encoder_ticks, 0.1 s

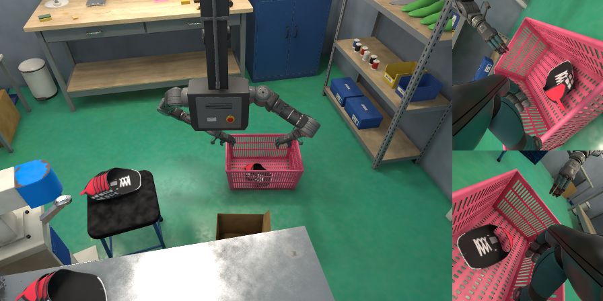R joints -58 54 14 98 -71 47 49, 193 -450 314, 26 -3 -97, 6 100 -2, 55, tips 15 12 124, 21 82 125, 4 82 125, -12 82 121. L joints 46 27 -119 117 -5 -50 29, 199 -35 339, 35 5 -94, 2 100 6, 54, tips 15 -12 124, 21 -81 125, 4 -81 125, -12 -83 122. Torso joints 5. Base. Camera -1478 -58 1937, 71 1 -70, 0 -100 -2
1394,2662,2204,3165,1245,2578,2607,55,15,12,124,21,82,125,4,82,125,-12,82,121,2570,2359,695,3375,1988,1475,2373,54,15,-12,124,21,-81,125,4,-81,125,-12,-83,122,5,0,0,2048

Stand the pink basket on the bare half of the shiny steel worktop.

1382,2657,2270,3108,1278,2631,2510,55,15,11,124,21,83,124,4,82,125,-12,82,121,2560,2350,697,3355,1981,1483,2375,54,15,-12,124,21,-81,125,4,-81,125,-12,-83,122,5,0,0,2048
